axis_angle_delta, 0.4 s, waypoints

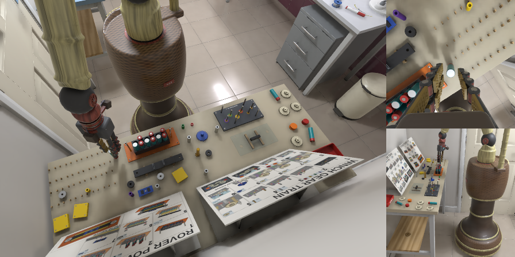R 407 -374 74, 6 -8 -100, -71 -70 1, 31. Base. Camera 812 -298 774, -38 29 -88, 57 82 2

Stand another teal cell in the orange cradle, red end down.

position: 0.2 -0.2 0.0; rotation: 0.76 0.65 0.01 5.6
base: 0.0 0.0 0.0
